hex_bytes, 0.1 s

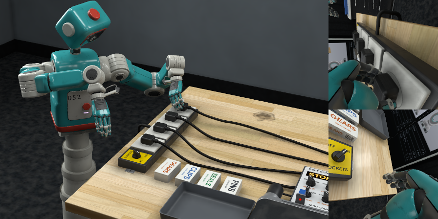R -159 792 1480, 0 100 0, 35 0 -94, 63, tips 10 -8 81, 14 69 82, 3 70 83, -8 70 80, -19 69 68. L 81 864 1798, 44 88 -19, 45 -3 89, 30, tips 2 -12 80, 9 -52 82, 1 -52 82, -10 -52 80, -19 -48 72. Camera 912, 1 44 90, 100 -3 0

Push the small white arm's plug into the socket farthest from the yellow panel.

80C8078058008008000008008008008008008008008008008008008008008008007AE7FA76F80E7E37EFC3C800800800800800800800800800800800800800800800
